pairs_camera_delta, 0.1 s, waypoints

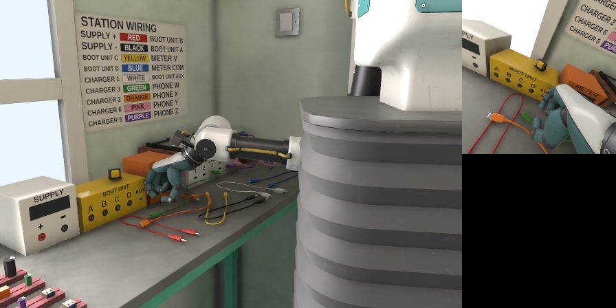R -177 117 942, -24 97 6, -81 -23 54, 9, tips 18 30 106, 18 64 108, 7 43 75, -10 40 66, -22 39 60. Base. Camera 361, 0 -97 -23

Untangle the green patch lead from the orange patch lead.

position x=-7 y=+20 z=-6 grip=-1 thumb thumb_x=+0 thumb_y=+0 thumb_z=+0 index index_x=+0 index_y=+0 index_z=+0 middle middle_x=+0 middle_y=+0 middle_z=+0 ring ring_x=+0 ring_y=+0 ring_z=+0 little little_x=+0 little_y=+0 little_z=+0
